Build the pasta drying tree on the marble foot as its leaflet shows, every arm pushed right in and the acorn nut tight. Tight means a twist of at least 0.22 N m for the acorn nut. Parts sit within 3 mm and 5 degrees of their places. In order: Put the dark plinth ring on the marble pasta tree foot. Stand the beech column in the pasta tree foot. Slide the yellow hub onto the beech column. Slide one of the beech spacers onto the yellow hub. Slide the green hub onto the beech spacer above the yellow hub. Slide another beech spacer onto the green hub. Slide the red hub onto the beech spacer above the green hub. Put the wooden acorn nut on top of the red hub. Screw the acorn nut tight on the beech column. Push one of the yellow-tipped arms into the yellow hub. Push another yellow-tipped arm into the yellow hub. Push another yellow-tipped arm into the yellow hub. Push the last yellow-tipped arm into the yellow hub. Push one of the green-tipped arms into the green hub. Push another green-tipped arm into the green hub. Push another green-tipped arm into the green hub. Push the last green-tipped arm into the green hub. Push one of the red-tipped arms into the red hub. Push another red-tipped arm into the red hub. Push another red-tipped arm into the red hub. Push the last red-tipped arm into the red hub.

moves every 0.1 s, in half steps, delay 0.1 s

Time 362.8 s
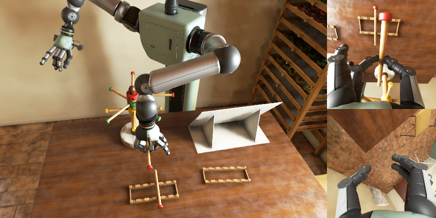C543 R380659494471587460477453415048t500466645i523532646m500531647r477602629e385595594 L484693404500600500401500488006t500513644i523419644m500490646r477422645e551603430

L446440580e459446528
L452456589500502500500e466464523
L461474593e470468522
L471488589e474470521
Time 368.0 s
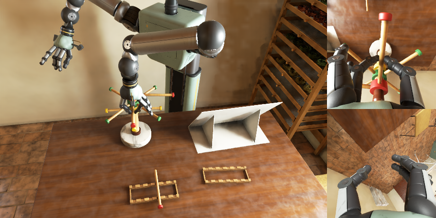C543 R380660494471587460477453415048t500466645i523532646m500531647r477602629e385595594 L469685445500600500401500489003t500512644i523419644m500491646r477422645e540591438

Lt500492497i500501500m500511495
hold
Li500502500m500511495
Li500502501
Lt500495498m500509496
Lt500498500i500499500m500503499
Lt500501500m500499500
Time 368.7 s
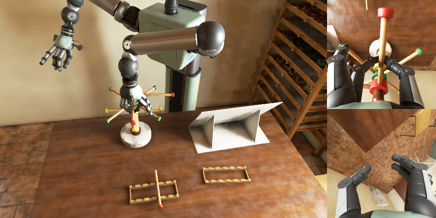C543 R380660494471587460477453415048t500466645i523532646m500531647r477602629e385595594 L468685445500600500401500489000t500511644i523421645m500493646r477422645e540591438

hold
Lt500501499m500499499
hold
Lt500503499m500498499
Lt500507500i500492496m500492500r500492496
Lt500509501i500486492m500490501r500486492
Li500483489m500491501r500486492
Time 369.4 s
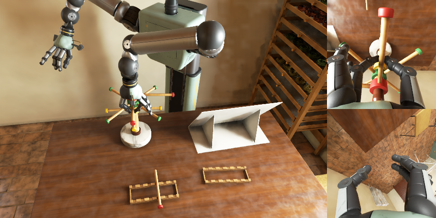C543 R380660494471587460477453415048t500466645i523532646m500531647r477602629e385595594 L468684445500600500401500489009t500515643i523417643m500488645r477418644e540591438

Lt500504501i500485489m500496501r500487491
Lt500501501i500489492r500489491
L502496500t500499501i500493495r500491492
L502478502i500496497r500493495
